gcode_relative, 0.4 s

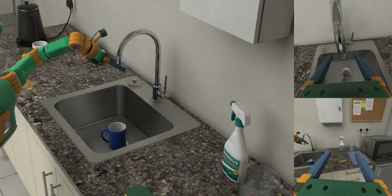R 247 -252 1245, 81 58 -7, 57 -81 -13, 80. L 361 531 1125, 53 57 -63, 72 -70 -3, 72. Camera 811 -968 1859, -19 85 -49, 98 22 1

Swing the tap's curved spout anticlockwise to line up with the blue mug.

T1 G91 G1 X-1.0 Y-0.6 Z0.1
T2 G91 G1 X-39.3 Y-40.9 Z-13.5 A0.2 B-0.1 C0.0 S80.0
